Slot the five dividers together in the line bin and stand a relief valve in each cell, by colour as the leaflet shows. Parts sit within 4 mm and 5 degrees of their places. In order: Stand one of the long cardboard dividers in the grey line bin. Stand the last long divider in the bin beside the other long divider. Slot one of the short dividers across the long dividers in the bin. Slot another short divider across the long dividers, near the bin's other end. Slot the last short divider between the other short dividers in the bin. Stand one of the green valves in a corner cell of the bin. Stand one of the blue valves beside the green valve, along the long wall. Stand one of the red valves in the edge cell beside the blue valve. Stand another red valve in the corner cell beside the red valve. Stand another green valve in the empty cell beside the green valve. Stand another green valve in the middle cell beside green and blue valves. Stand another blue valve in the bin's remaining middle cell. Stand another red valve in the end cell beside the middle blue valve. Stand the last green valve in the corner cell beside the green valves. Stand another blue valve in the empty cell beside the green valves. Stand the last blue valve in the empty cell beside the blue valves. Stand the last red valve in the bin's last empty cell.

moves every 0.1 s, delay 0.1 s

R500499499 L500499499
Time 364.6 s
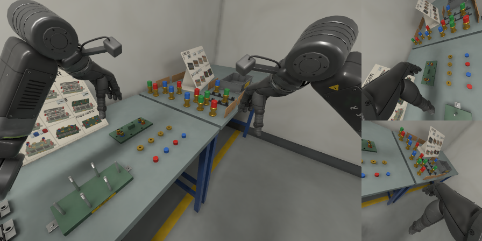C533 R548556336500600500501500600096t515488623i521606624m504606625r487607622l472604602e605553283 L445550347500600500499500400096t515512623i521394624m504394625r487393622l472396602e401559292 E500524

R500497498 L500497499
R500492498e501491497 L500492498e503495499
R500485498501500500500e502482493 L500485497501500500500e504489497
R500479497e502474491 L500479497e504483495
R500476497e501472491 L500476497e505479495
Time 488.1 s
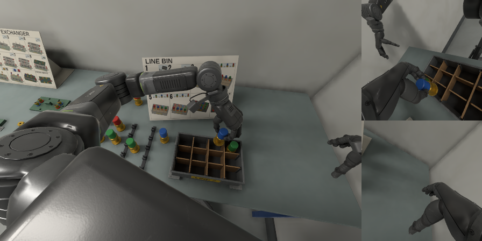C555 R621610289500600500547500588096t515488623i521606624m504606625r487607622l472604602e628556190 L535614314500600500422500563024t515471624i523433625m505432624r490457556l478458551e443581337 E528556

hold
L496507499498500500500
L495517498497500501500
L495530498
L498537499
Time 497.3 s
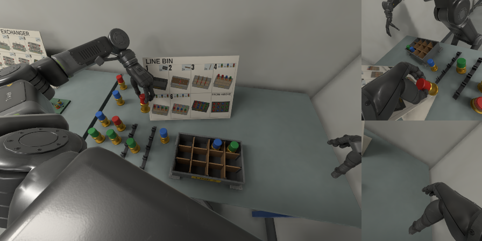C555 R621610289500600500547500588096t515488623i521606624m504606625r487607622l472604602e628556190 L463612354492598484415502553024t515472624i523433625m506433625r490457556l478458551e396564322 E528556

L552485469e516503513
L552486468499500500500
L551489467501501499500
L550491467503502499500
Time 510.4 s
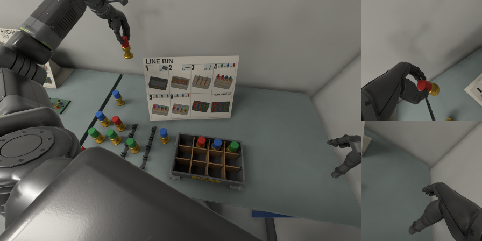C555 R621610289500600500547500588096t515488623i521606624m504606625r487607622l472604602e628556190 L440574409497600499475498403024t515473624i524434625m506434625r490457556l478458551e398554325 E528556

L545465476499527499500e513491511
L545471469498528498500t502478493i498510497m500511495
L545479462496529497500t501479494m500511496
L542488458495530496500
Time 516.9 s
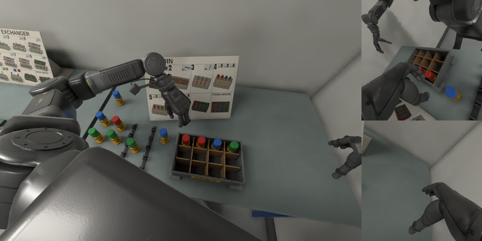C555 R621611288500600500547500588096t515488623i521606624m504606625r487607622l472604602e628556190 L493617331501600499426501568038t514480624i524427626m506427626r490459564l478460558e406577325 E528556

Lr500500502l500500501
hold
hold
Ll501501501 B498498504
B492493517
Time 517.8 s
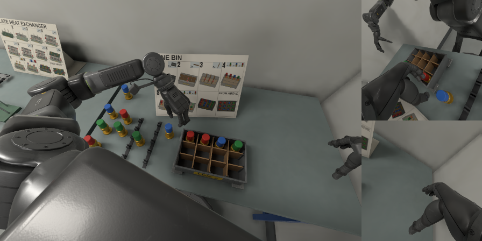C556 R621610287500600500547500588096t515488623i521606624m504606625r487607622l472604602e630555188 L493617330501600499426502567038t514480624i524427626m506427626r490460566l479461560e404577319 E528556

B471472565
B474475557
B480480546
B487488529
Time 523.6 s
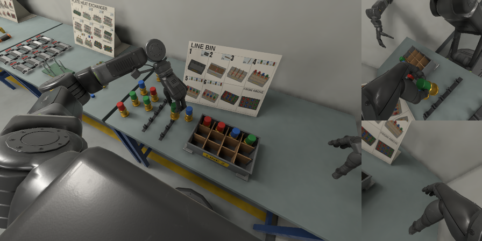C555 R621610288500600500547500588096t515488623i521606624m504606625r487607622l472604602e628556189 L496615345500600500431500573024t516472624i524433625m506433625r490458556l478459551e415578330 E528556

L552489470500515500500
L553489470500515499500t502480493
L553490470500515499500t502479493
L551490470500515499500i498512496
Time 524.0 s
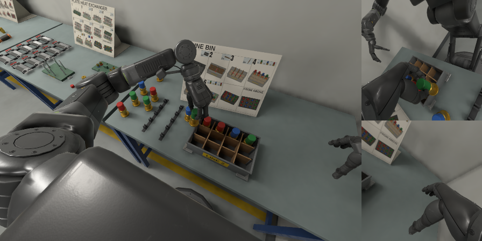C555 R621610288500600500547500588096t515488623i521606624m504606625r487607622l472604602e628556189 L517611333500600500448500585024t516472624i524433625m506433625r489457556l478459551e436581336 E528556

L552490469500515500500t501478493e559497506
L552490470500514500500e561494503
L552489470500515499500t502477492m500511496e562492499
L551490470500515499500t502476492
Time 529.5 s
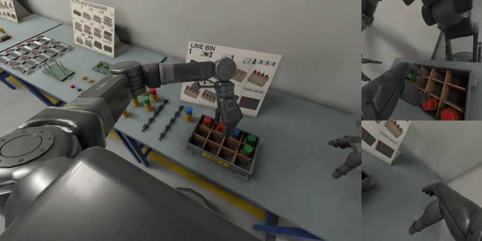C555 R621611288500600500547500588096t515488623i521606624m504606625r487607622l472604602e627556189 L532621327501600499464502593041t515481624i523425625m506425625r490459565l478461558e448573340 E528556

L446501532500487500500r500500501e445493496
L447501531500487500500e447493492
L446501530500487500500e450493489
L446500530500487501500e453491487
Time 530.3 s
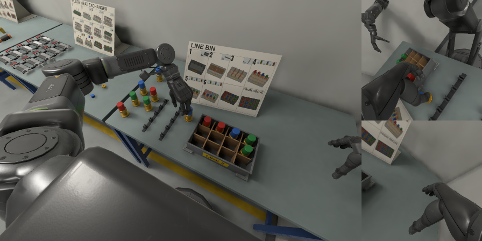C555 R621611288500600500547500588096t515488623i521606624m504606625r487607622l472604602e628556190 L491621352501600499433501574041t515481624i523425625m506425625r490459566l479461559e411567332 E528556

L448500532501487501500e473491485
L447501532500486501500e477492486
L448501531500487501500e481492488
L450501530500487501500e485493490
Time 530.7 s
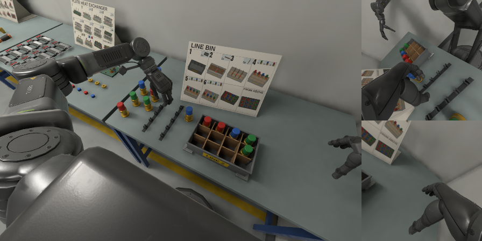C555 R621611288500600500547500588096t515488623i521606624m504606625r487607622l472604602e628556190 L471622365501600499420501561041t515481624i523425625m506425625r490459566l479461559e402564327 E528556

L457503526500489501500e490494493
L466506520501490500500e493498495
L480509512501494500500
L492509505
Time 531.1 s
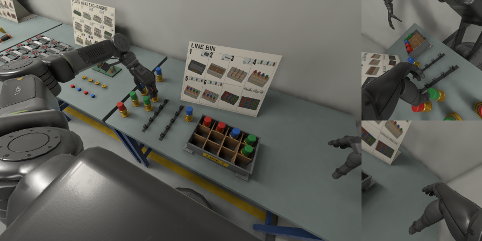C555 R621611288500600500547500588096t515488623i521606624m504606625r487607622l472604602e628556189 L455624374501600500412501548041t515481624i523425625m506425625r490459566l479461559e399563324 E528556

L499506500
hold
L500500499
hold
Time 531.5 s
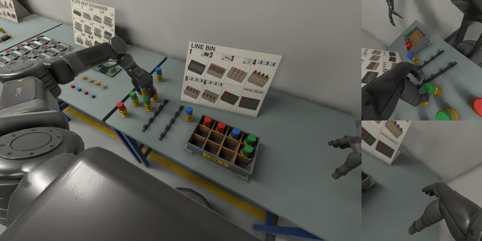C555 R621611288500600500547500588096t515488623i521606624m504606625r487607622l472604602e628556190 L454626375500600500412500547041t515481624i523425625m506425625r490459566l479461559e399563324 E528556

hold
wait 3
L502499499
hold
L502499499
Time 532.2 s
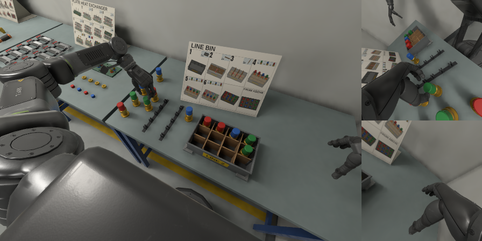C555 R621611288500600500547500588096t515488623i521606624m504606625r487607622l472604602e628556190 L454626375500600500412500548041t515481624i523425625m506425625r490459566l479461559e399563324 E528556

hold
hold
hold
L499506500
L498513500
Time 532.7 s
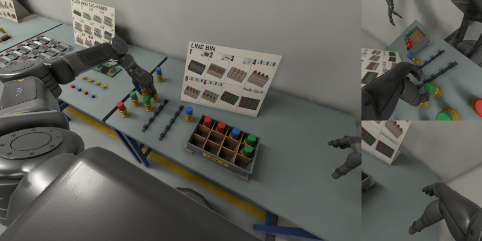C555 R621611288500600500547500588096t515488623i521606624m504606625r487607622l472604602e628556190 L454627375500600500412500548041t515481624i523425625m506425625r490459566l479461559e399564324 E528556

L498518500
L500517500
L500514499
L500510499
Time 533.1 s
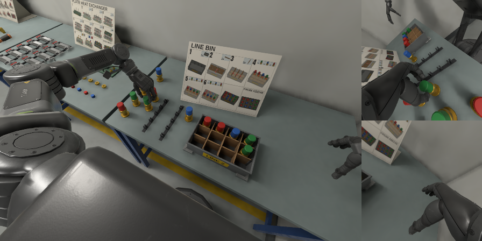C555 R621611288500600500547500588096t515488623i521606624m504606625r487607622l472604602e628556189 L454634375500600500412500548041t515481624i523425625m506425625r490459566l479461559e400566325 E528556

L500505499
hold
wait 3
Lt500495500i500505500m500506500
Lt500489500i500511500m500511500
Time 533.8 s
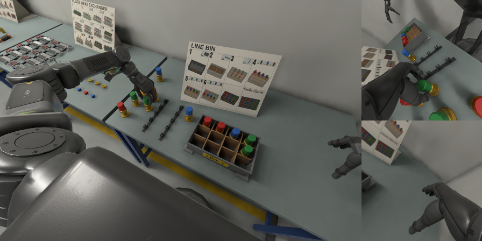C555 R621611288500600500547500588096t515488623i521606624m504606625r487607622l472604602e628556190 L454635375500600500412500548041t515481624i523426625m506425625r490459566l479461559e401567325 E528556

Lt500495500i500502500m500502500
Lt501487497i499505499m500505498r500500498l500500498
Lt502477493i499509497m500509496r500500497
Lt503471489i499514495m499513494l501500497
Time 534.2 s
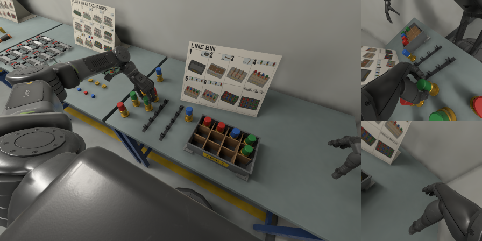C555 R621611288500600500547500588096t515488623i521606624m504606625r487607622l472604602e628556189 L454635375500600500412500548026t516473624i523432625m506432625r490459565l479461558e401567325 E528556

Lt502474490r500500497
Lt503472489i498516495m499515494r500500497l501499498
L500495499l500500498
L500489499r500500497l500500498
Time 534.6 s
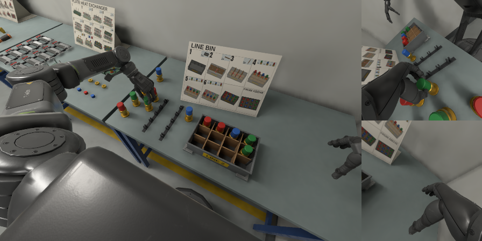C555 R621611288500600500547500588096t515488623i521606624m504606625r487607622l472604602e628556189 L454636375500600500412500548024t516471623i524432625m505433624r490460561l479460555e401567325 E528556

L504481497500501500500m500514495l500500498
L511474492500504500500
L523471485500507500500r500499497l500499498
L535472478500509500500t502473490i498515496
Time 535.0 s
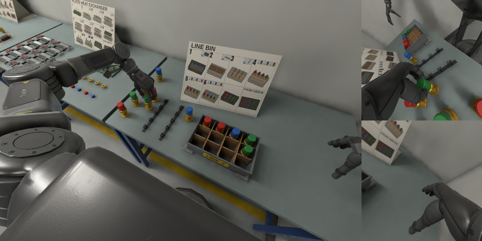C555 R621611288500600500547500588096t515488623i521606624m504606625r487607622l472604602e628556189 L457629373500600500414500550024t516471624i524433625m506433625r490460559l479460553e400565325 E528556

L544476472500509500500e507496507
L548481470500509500500t502474491m500513495r500499499l500499499e511499509
L549485469499509500500t502475491i498514496e516501512
L549487469499510500500t502476492m500512496r500498499e520504513
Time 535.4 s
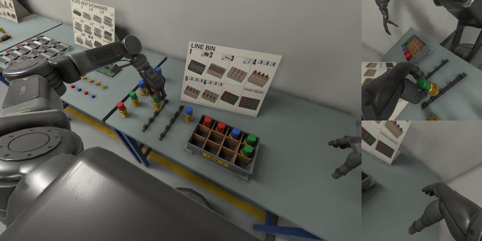C555 R621611288500600500547500588096t515488623i521606624m504606625r487607622l472604602e628556190 L474620363500600500421500561024t515472624i524433625m506433625r490458557l478459551e404564328 E528556

L549487469500509500500t502477492i498513496e523505514
L548488468500509500500m500511496e525504514
L548488468500509499500i498512497e528503515
L548488468500509499500t502478493
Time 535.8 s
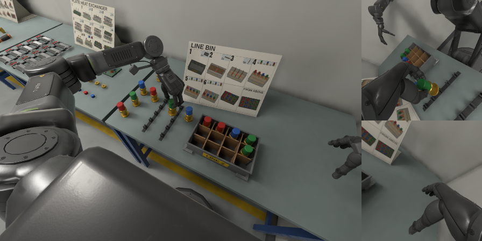C555 R621611288500600500547500588096t515488623i521606624m504606625r487607622l472604602e628556189 L493616351499600500429500570024t515472624i524433625m506433625r490457556l478458551e413565334 E528556

L549487469500509499500
L549487469500509500500
L549487469500509500500
L548488468500509500500e546500512
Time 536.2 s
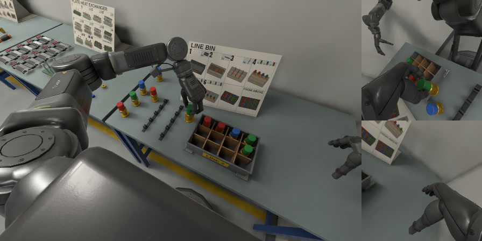C555 R621611288500600500547500588096t515488623i521606624m504606625r487607622l472604602e628556189 L512611338499600500438500579024t515472624i524433625m506433625r490457556l478458551e429567339 E528556

L547488468500509499500e548497510
L548487468500509499500
L549488468500509499500
L549491468500510499500
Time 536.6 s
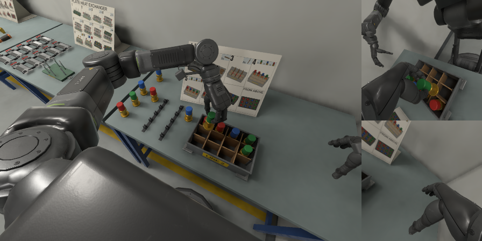C555 R621611288500600500547500588096t515488623i521606624m504606625r487607622l472604602e627556189 L532607326500600500449500586024t515472624i524433625m506433625r490457556l478458551e449567342 E528556

L544497471500510500500
L537505475500509500500
L526511482500507499500
L512514490500504499500e516506495
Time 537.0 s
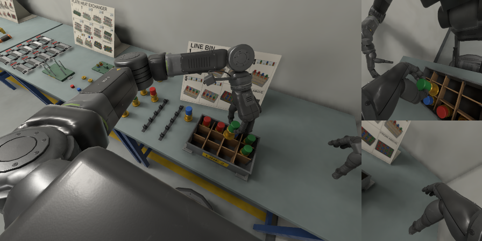C555 R621611288500600500547500588096t515488623i521606624m504606625r487607622l472604602e627556190 L548608315499600500460500592024t515472624i524433625m506433625r490457556l478458551e467568340 E528556

L502513497500502499500e505503498
L499510500
L498506500
hold
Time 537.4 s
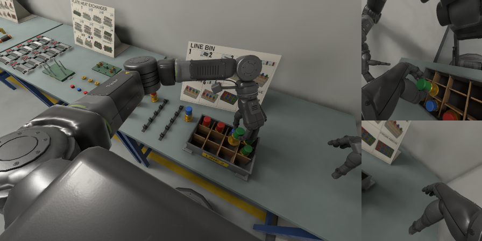C555 R621611289500600500547500588096t515488623i521606624m504606625r487607622l472604602e627556190 L551613314500600500463500593024t515472624i524433625m506433625r490457556l478458551e469570339 E528556

L499499499t502479493m500510496
hold
hold
hold
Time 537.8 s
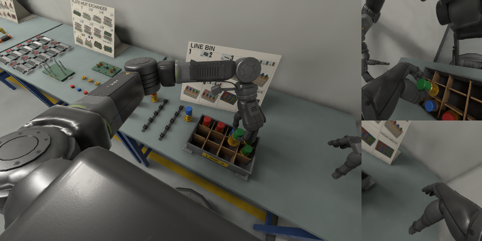C555 R621611288500600500547500588096t515488623i521606624m504606625r487607622l472604602e627556190 L551614314500600500463500593024t515472624i524433625m506433625r490457556l478458551e468570339 E528556

Lt503478493i498512496
hold
L498498500
L497498500
Lt502476492m500511496
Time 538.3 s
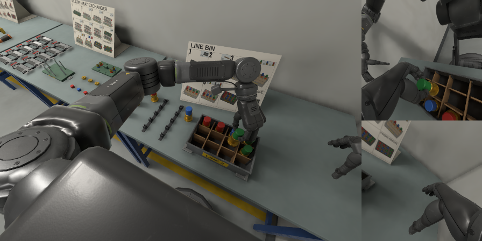C555 R621611288500600500547500588096t515488623i521606624m504606625r487607622l472604602e627556190 L550613314500600500463500593024t516472624i523433625m506433625r490457556l478458551e468570339 E528556

hold
hold
L498508501499500500500
L497518501498500500500
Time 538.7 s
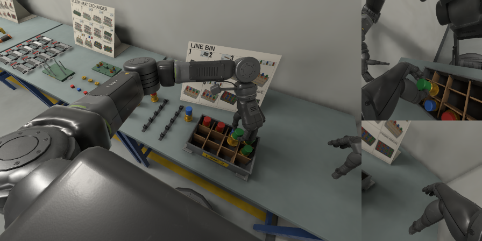C555 R621611288500600500547500588096t515488623i521606624m504606625r487607622l472604602e627556190 L550614314500600499463501593024t515472624i523433625m506433625r490457556l478458551e468571339 E528556

L497532501
L498538501
L498536500
L499528500
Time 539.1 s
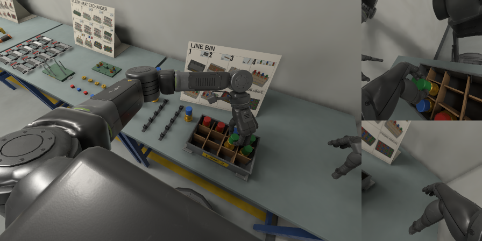C555 R621611288500600500547500588096t515488623i521606624m504606625r487607622l472604602e627556190 L550628315500600498463502593024t515472624i523433625m506433625r490457556l478458551e468578337 E528556

L499517499
L498510499
L498503499
hold
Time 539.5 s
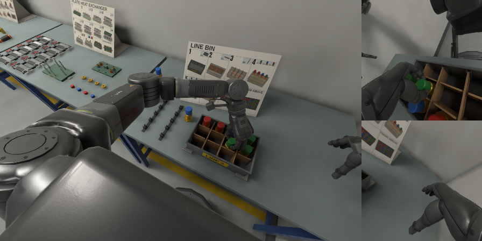C555 R621611288500600500547500588096t515488623i521606624m504606625r487607622l472604602e627556190 L550634314500600498463502593024t515472624i523433625m506433625r490457556l478458551e468581336 E528556

hold
L499498500
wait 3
L500499499t501488497i499506498m500505498
L501500499t499500500i500501500m500501500
Lt500501500i500499500m500499500
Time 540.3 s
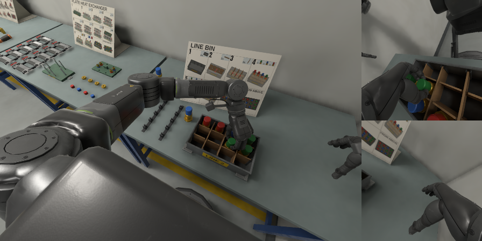C555 R621611288500600500547500588096t515488623i521606624m504606625r487607622l472604602e627556190 L550634315500600498463502593025t515473624i523433625m506433625r490457556l478458551e468581335 E528556

L499497499t500501500i500498500m500498500
L499493500t500501500i500498500m500498500
L498488500t500502500i500497500m500497500e500491504
L497478501500498500500t500507500i500494500m500494500r500502504l500501503
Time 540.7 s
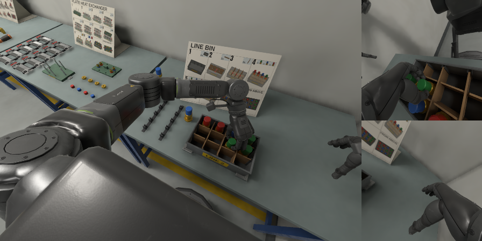C555 R621611289500600500547500588096t515488623i521606624m504606625r487607622l472604602e627556190 L550633315500600498463502593030t515475624i524431625m506431625r490457556l478458551e468580336 E528556

L494469504500495500500t500506500i500496500m500495500r500501503
L483470516500489500500t500504500i500497500r500502507l501502506
L470477528500484500500l500501503
L461488537500482500500r500500504l500500503
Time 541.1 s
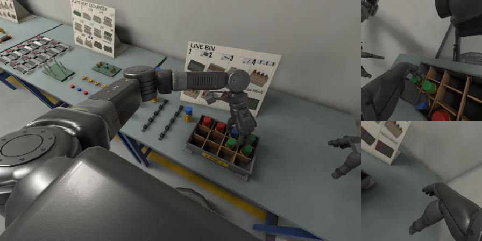C555 R621611289499600500547500588096t515488623i521606624m504606625r487607622l472604602e627556190 L546623319500600498454501589041t515481624i524426625m506425625r490459562l478460556e459575340 E528556

L458496539500483500500r500500502l500500502e451493504
L458500540501483500500r500500502
L460500539501483501500
L460500540501483501500l501500501
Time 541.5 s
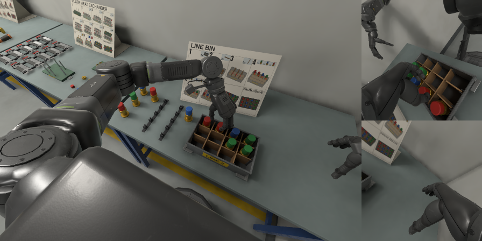C555 R621611288500600500547500588096t515488623i521606624m504606625r487607622l472604602e628556189 L531621334501600499434501575041t515481624i524425625m506425625r490459565l478460558e440573340 E528556

L460501539500483500500
L459501539500483500500
L461503536501484500500l500501501e468494493
L469504530501487500500e476494494
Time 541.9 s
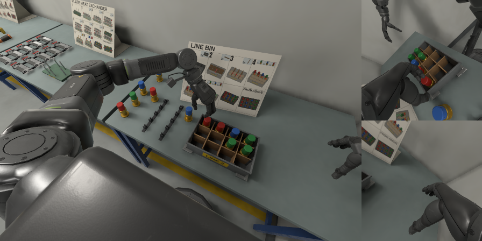C555 R621611288500600500547500588096t515488623i521606624m504606625r487607622l472604602e628556190 L516622350500600499418501558041t515481624i524425625m506425625r490459566l479460559e426571337 E528556

L477507521501490501500e483497495
L488508511500494500500e492501497
L495509504
L499506500
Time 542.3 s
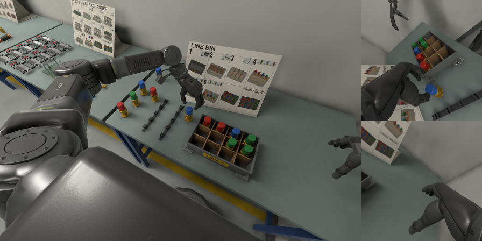C555 R621610288500600500547500588096t515488623i521606624m504606625r487607622l472604602e628556189 L508624357500600500412500548041t515481624i524425625m506425625r490459566l479461560e421570336 E528556

hold
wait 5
L500499499
hold
L500499499
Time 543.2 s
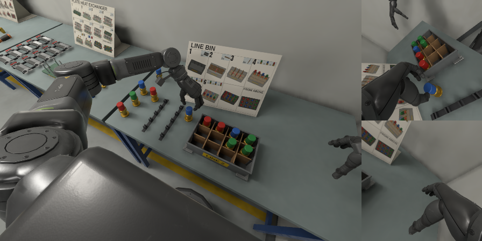C555 R621610288500600500547500588096t515488623i521606624m504606625r487607622l472604602e628556189 L508626357500600500412500548041t515481624i524425625m506425625r490459566l479461560e421571336 E528556

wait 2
L499507500
L498515501
L498519501500500501500
L498518500
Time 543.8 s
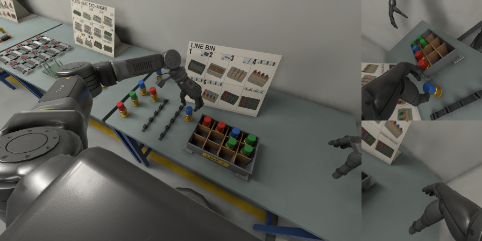C555 R621610288500600500547500588096t515488623i521606624m504606625r487607622l472604602e628556190 L508629358500600500412500548041t515481624i524425625m506425625r490459566l479461560e422573335 E528556

L499515500
L499512500
hold
hold
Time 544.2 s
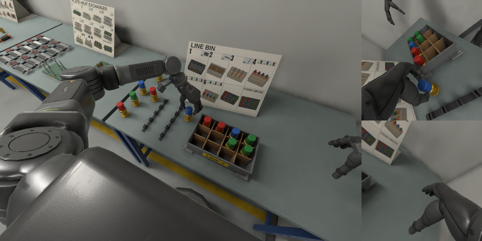C555 R621610288500600500547500588096t515488623i521606624m504606625r487607622l472604602e628556189 L508635358499600500412500548041t515481624i524425625m506425625r490459566l479461560e423575335 E528556

L499499499
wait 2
Lt500494500i500505500m500505500
Lt500489500i500511500m500511500
Lt500496500i500501500m500501500
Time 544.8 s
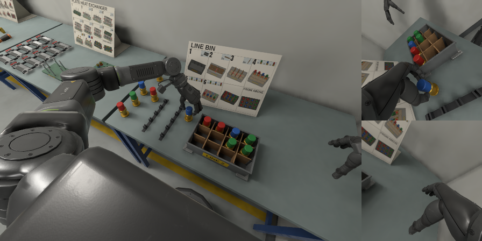C555 R621610288500600500547500588096t515488623i521606624m504606625r487607622l472604602e628556190 L508635358499600500412499548035t515478624i524428625m506428625r490459566l479461560e423575335 E528556

Lt501487497i499505499m500505498r500500498l500499498
Lt502477492i499509497m500508496r500500497l501500497
Lt503471489i498514496m500513495l501499497
Lt502474490r500500497l501499497
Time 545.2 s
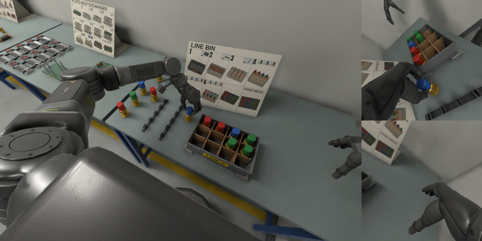C555 R621610288500600500547500588096t515488623i521606624m504606625r487607622l472604602e628556189 L508636358499600500412499548025t516471623i524431625m506432624r490459563l479461558e423575335 E528556

Lt502473490i498517495m499515495r500500497
Ll500500498
Lr500500497l500500498
L500495499i498515496l500500498
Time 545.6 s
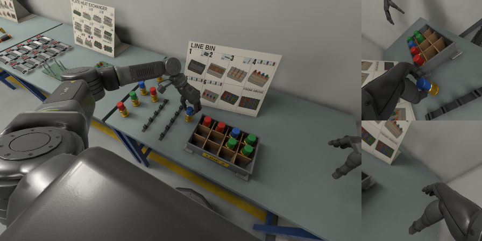C555 R621610288500600500547500588096t515488623i521606624m504606625r487607622l472604602e628556189 L508635358499600500412499548024t515471624i524432625m505433624r490459560l479460555e423575335 E528556

L500489499
L500479499t502474490i498514496m500513495r500499498l500499498
L500468499500498499500
L502456495500497499500t502475491m500512495e493481503
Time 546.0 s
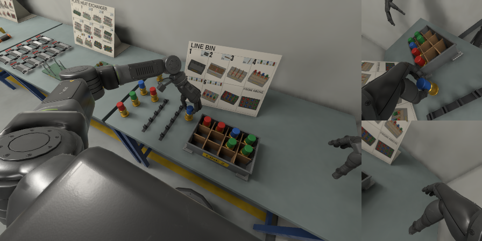C555 R621610288500600500547500588096t515488623i521606624m504606625r487607622l472604602e628556189 L508631357499600500412500548024t515471624i524432625m505433625r490459558l479459552e422572335 E528556

L505447490500496500500t502476491r499499499l500499499e494478504
L513450481500496500500t502476492i498513496e499480505
L523462469500496500500r499499499
L531475459500496500500
